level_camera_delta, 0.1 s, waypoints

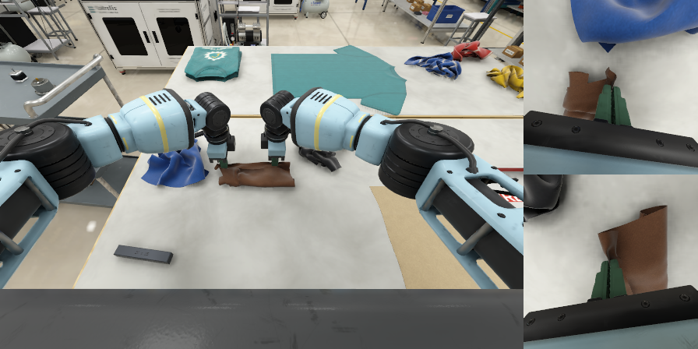R 43 506 450, 1 100 6, -2 6 -100, 2. L -123 505 441, -1 100 6, 1 -6 100, 2. Base. Head 0 52. Camera 1360, 0 79 62, 100 0 0

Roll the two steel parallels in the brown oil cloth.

R500514506495500500498 L500512504494500500503 B500500500 E496497
